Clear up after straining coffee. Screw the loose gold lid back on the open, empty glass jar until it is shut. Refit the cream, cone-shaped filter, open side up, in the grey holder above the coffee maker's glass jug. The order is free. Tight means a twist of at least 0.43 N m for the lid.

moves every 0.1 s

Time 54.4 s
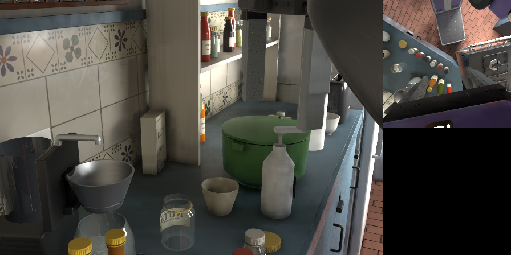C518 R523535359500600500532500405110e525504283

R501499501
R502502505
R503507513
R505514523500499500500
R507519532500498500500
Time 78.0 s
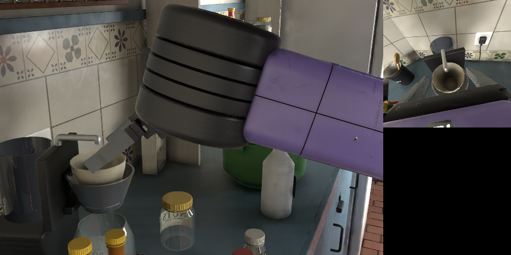C518 R459571424423563509511499599110e502519333

R525473497
R530470496
R535470496e508478501
R537474495e509478503
R533480496
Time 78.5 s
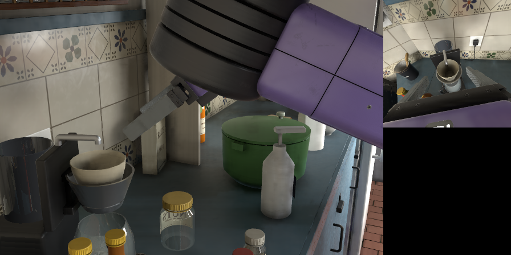C518 R477556421423563509511499599110e506509333

R528486497
R521490498
R514493498
R507497499
hold
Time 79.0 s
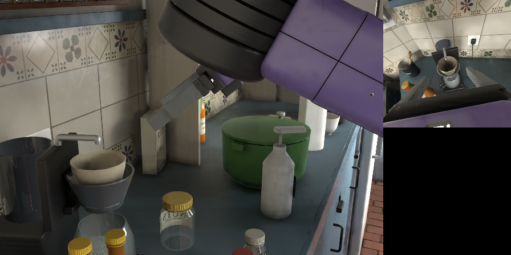C518 R485553421423563509511500599110e508505335

hold
hold
hold
R501498499
hold
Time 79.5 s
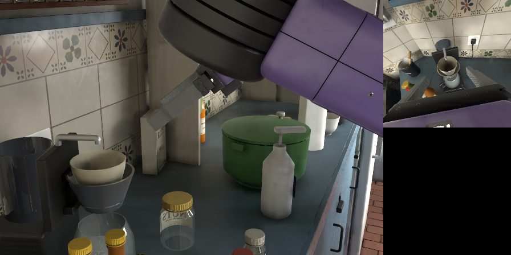C518 R485553421423563509511500599110e508505335

hold
hold
hold
hold
hold
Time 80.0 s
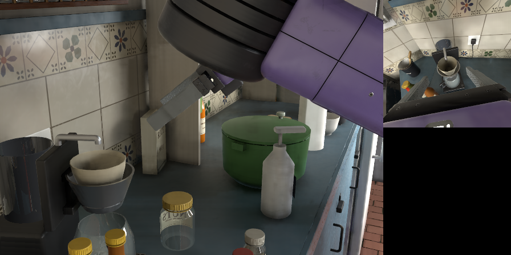C518 R485553421423563509511500599110e508505335

done
